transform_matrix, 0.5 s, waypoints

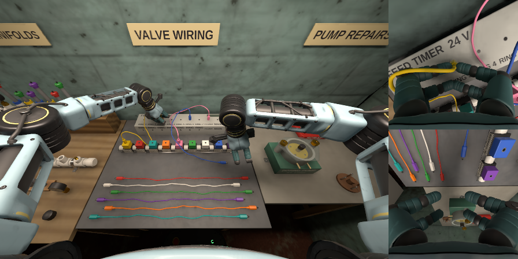R 395 -177 157, 0 -34 -94, 100 0 0, 35, tips 19 -26 110, 19 25 109, -19 25 110, -19 -25 110. L 645 186 83, 27 -14 -95, -44 -90 1, 3, tips 19 11 107, 19 -9 108, -19 -5 109, -19 5 109. Base. Head 0 49. Camera 132 0 590, 66 0 -75, 0 -100 0
right matrix: 0.003 1.000 0.001 0.395 0.939 -0.002 -0.343 -0.177 -0.343 0.002 -0.939 0.157; gripper: 0.035; thumb: 0.019 -0.026 0.110; index: 0.019 0.025 0.109; middle: -0.019 0.025 0.110; ring: -0.019 -0.025 0.110
left matrix: 0.857 -0.440 0.269 0.645 -0.418 -0.898 -0.137 0.186 0.302 0.005 -0.953 0.083; gripper: 0.003; thumb: 0.019 0.011 0.107; index: 0.019 -0.009 0.108; middle: -0.019 -0.005 0.109; ring: -0.019 0.005 0.109
base: 0.000 0.000 0.000
head: -0.001 0.850

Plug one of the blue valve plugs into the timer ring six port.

right matrix: 0.003 1.000 0.001 0.394 0.939 -0.002 -0.343 -0.177 -0.343 0.001 -0.939 0.157; index: 0.019 0.026 0.109; ring: -0.019 -0.026 0.110
left matrix: 0.857 -0.441 0.267 0.644 -0.419 -0.897 -0.138 0.186 0.301 0.006 -0.954 0.067; gripper: 0.000; thumb: 0.019 -0.004 0.095; index: 0.019 0.012 0.087; middle: -0.019 0.016 0.085; ring: -0.019 -0.016 0.085
